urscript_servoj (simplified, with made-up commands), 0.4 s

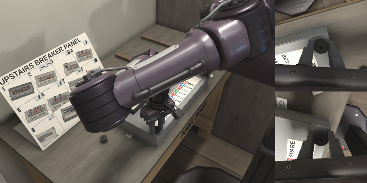R joints 69 64 -109 130 -64 -31 -138, 264 -220 904, 0 0 -100, -95 -32 0, 26. L joints 63 59 -101 130 -71 -33 136, 265 196 907, 1 0 -100, 35 94 0, 26. Torso joints 852. Base. Camera -24 693 1572, 45 -61 -65, -81 -59 -1
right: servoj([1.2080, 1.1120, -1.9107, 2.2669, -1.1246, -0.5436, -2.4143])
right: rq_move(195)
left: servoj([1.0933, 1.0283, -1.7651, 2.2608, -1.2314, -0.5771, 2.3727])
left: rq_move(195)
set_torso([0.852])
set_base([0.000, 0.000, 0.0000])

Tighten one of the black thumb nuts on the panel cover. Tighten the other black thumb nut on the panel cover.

right: servoj([1.1539, 1.1301, -1.8576, 2.2677, -1.1379, -0.5554, -1.4626])
right: rq_move(254)
left: servoj([1.1540, 1.0184, -1.8335, 2.2632, -1.1990, -0.5608, 1.4122])
left: rq_move(254)
